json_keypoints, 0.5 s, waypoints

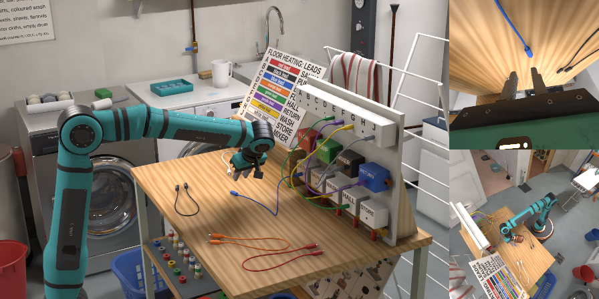R 702 -47 77, 5 58 -81, -100 6 -1, 29. Camera -379 -1627 932, 50 78 -37, 83 -56 -4
{"arm": {"points": [696.5, -116.7, 173.9, 726.4, -48.3, 76.9, 677.8, -45.3, 76.2]}}

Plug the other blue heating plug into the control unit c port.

{"arm": {"points": [698.5, -106.8, 156.5, 713.4, -34.8, 58.6, 665.1, -41.3, 58.5]}}
